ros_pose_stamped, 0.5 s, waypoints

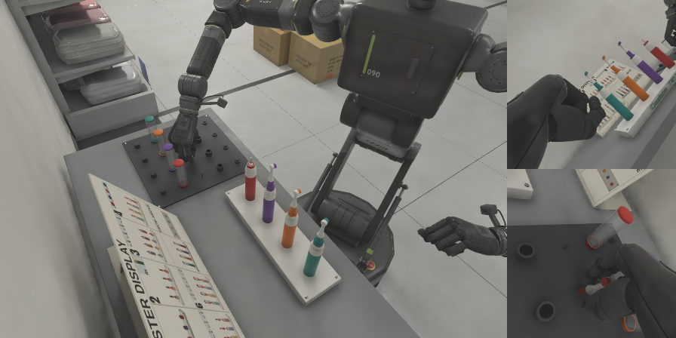R 425 -440 24, 0 0 -100, 94 33 0, 6, tips 16 36 124, 24 57 125, 6 57 125, -10 40 61, -21 40 55. L 387 249 118, 55 -57 -61, -25 59 -77, 0, tips 35 -65 102, 21 -42 64, 6 -40 64, -10 -38 59, -22 -37 55. Base. Camera 916 160 741, -57 -40 -72, -59 80 2
right_pose: {position: {x: 0.4247, y: -0.4398, z: 0.0238}, orientation: {x: -0.579, y: -0.815, z: 0.000, w: 0.001}}
right_gripper: {position: 0.0062}
right_thumb: {thumb_x: 0.0160, thumb_y: 0.0360, thumb_z: 0.1238}
right_index: {index_x: 0.0239, index_y: 0.0575, index_z: 0.1250}
right_middle: {middle_x: 0.0059, middle_y: 0.0568, middle_z: 0.1253}
right_ring: {ring_x: -0.0098, ring_y: 0.0400, ring_z: 0.0609}
right_little: {little_x: -0.0207, little_y: 0.0398, little_z: 0.0553}
left_pose: {position: {x: 0.3868, y: 0.2486, z: 0.1179}, orientation: {x: -0.237, y: 0.865, z: -0.389, w: 0.213}}
left_gripper: {position: 0.0000}
left_thumb: {thumb_x: 0.0347, thumb_y: -0.0651, thumb_z: 0.1022}
left_index: {index_x: 0.0207, index_y: -0.0422, index_z: 0.0637}
left_middle: {middle_x: 0.0058, middle_y: -0.0398, middle_z: 0.0642}
left_ring: {ring_x: -0.0099, ring_y: -0.0377, ring_z: 0.0588}
left_little: {little_x: -0.0221, little_y: -0.0374, little_z: 0.0549}
base: {forward: 0.0000, left: 0.0000, turn_left: 0.000}

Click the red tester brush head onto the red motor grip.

right_pose: {position: {x: 0.4247, y: -0.4398, z: 0.0398}, orientation: {x: -0.580, y: -0.814, z: -0.001, w: -0.001}}
right_gripper: {position: 0.0000}
right_thumb: {thumb_x: 0.0149, thumb_y: 0.0462, thumb_z: 0.1207}
right_index: {index_x: 0.0224, index_y: 0.0524, index_z: 0.1231}
right_middle: {middle_x: 0.0059, middle_y: 0.0519, middle_z: 0.1223}
right_ring: {ring_x: -0.0097, ring_y: 0.0417, ring_z: 0.0564}
right_little: {little_x: -0.0211, little_y: 0.0413, little_z: 0.0520}
left_pose: {position: {x: 0.3869, y: 0.2490, z: 0.1178}, orientation: {x: -0.241, y: 0.865, z: -0.388, w: 0.209}}
left_thumb: {thumb_x: 0.0347, thumb_y: -0.0649, thumb_z: 0.1014}
left_middle: {middle_x: 0.0058, middle_y: -0.0398, middle_z: 0.0641}
left_ring: {ring_x: -0.0100, ring_y: -0.0377, ring_z: 0.0587}
left_little: {little_x: -0.0217, little_y: -0.0371, little_z: 0.0549}
base: {forward: -0.0001, left: -0.0001, turn_left: 0.000}
